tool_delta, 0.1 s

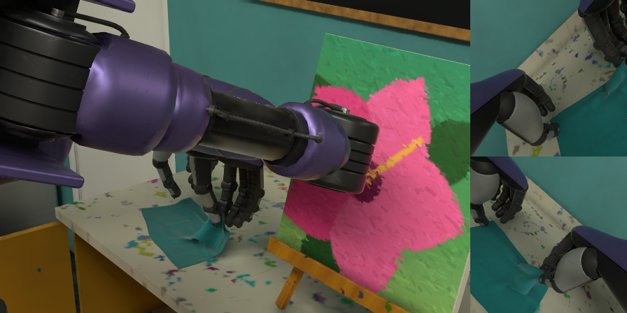R -43 744 1588, 0 100 1, 75 -1 66, 0, tips 26 69 218, 37 92 220, 6 87 219, -22 88 212, -48 91 191. L -138 770 1811, 4 100 1, -93 4 -38, 33, tips 27 -53 217, 37 -112 219, 7 -113 219, -22 -115 213, -48 -119 191. Camera 824, -1 36 93, 100 2 0

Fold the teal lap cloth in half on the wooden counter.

R500500500t501516495i499490496m500496498 L502501522500499501505t500503501i500498500m500499500r500500500l500500500
